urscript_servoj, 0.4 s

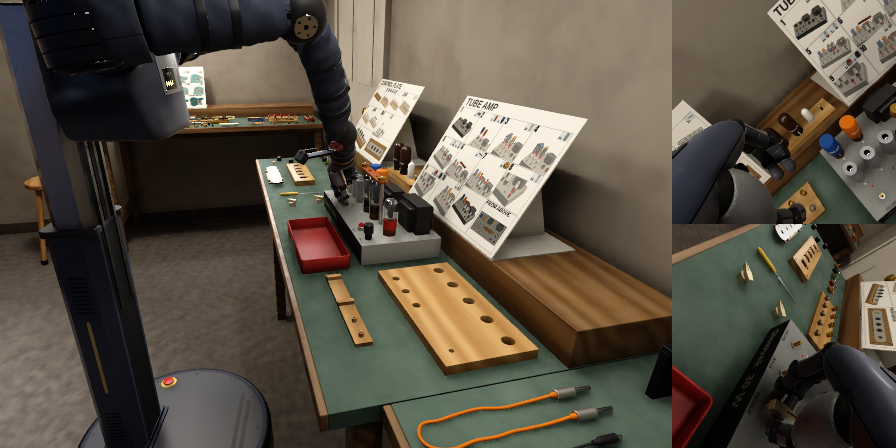R joints 99 -15 -146 77 40 8 51, 486 163 77, 26 5 -97, -19 98 0, 12, tips 15 32 124, 24 60 125, 6 59 125, -10 43 56, -22 42 51. L joints 121 83 -114 129 69 -68 50, 459 331 316, 0 0 -100, -100 0 0, 31, tips 15 -24 124, 24 -69 125, 6 -70 125, -10 -40 66, -21 -39 59. Torso joints 790. Base. Camera 402 -915 450, 5 92 -38, 100 -6 0
servoj([1.7337, -0.2562, -2.5520, 1.3379, 0.6899, 0.1367, 0.8879]) # right
rq_move(222) # right
set_thumb([0.015, 0.032, 0.124]) # right
set_index([0.024, 0.060, 0.125]) # right
set_middle([0.006, 0.059, 0.125]) # right
set_ring([-0.010, 0.043, 0.056]) # right
set_little([-0.022, 0.042, 0.051]) # right
servoj([2.1086, 1.4570, -1.9868, 2.2531, 1.2118, -1.1787, 0.8751]) # left
rq_move(174) # left
set_thumb([0.015, -0.024, 0.124]) # left
set_index([0.024, -0.069, 0.125]) # left
set_middle([0.006, -0.070, 0.125]) # left
set_ring([-0.010, -0.040, 0.066]) # left
set_little([-0.021, -0.039, 0.059]) # left
set_torso([0.790])
set_base([0.000, 0.000, 0.0000])

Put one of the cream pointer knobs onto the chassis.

servoj([1.7226, -0.2546, -2.5529, 1.3319, 0.6819, 0.1356, 0.8893]) # right
rq_move(255) # right
set_thumb([0.017, 0.046, 0.120]) # right
set_index([0.022, 0.052, 0.123]) # right
set_middle([0.006, 0.053, 0.122]) # right
set_ring([-0.011, 0.043, 0.056]) # right
set_little([-0.021, 0.041, 0.052]) # right
servoj([2.1091, 1.4553, -1.9865, 2.2522, 1.2127, -1.1793, 0.8756]) # left
rq_move(173) # left
set_base([0.000, 0.000, -0.0001])
